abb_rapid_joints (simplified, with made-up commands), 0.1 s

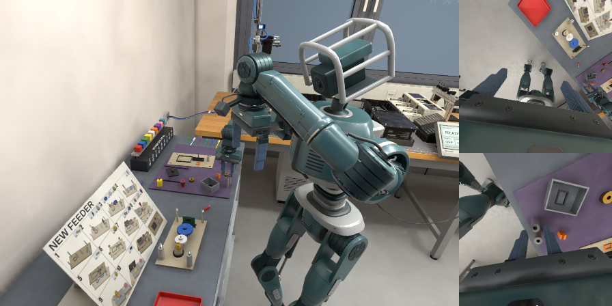R joints 55 102 -90 139 -113 63 -6, 219 -375 84, 0 0 -100, 75 -66 0, 32. L joints 118 27 -76 89 -63 115 -109, 403 105 476, 0 0 -100, 0 -100 0, 110. Torso joints 455. Base. Camera 721 656 824, -39 -79 -48, -91 41 5
T_ROB_R: MoveAbsJ [55.4,102.3,-90.4,138.7,-112.7,62.7,-6.4], v10, fine, tool0;
T_ROB_R: g_MoveTo 31.8;
T_ROB_L: MoveAbsJ [117.7,26.9,-75.8,88.8,-63.3,115.4,-108.7], v10, fine, tool0;
T_ROB_L: g_MoveTo 110.0;
Set_torso [455.4];
Set_base [0.0,0.0,0.0];

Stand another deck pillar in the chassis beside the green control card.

T_ROB_R: MoveAbsJ [54.7,101.1,-91.2,137.9,-114.2,61.8,-5.5], v50, fine, tool0;
Set_base [0.2,0.0,0.0];
